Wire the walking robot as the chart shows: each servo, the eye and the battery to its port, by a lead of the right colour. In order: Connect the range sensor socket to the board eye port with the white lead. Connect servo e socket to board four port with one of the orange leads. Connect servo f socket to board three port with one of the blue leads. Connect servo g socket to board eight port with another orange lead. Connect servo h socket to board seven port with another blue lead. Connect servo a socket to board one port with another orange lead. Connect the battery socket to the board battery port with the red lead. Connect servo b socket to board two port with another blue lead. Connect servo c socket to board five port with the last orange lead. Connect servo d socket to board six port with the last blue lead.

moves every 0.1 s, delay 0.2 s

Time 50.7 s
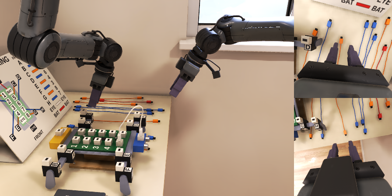C523 R521597490451587506512500599034e606529431 L447610496465594501509502600031e432536418

Le500501494
L500500500500500501503
R500501500 L500501499500500506500
R499503501 L498502500501500511500
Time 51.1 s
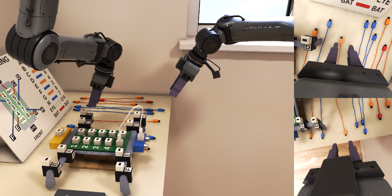C523 R520597490451587506512500599034e606529431 L447610496465594501509502600031e432536416

R499504501 L496503500502499513500
R499503501 L496503499501499513496
R500503500 L497503499501500513500
R500503501 L498503500501500512500
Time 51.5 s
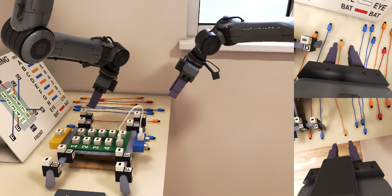C523 R520598490451587506512500599034e606529431 L446611496450587502508502600034e427534422

R500504501 L498503499501499512506
R499504501 L498502499501499513500
R499504501 L498502499501500513500
R499504501 L498502499501500513500
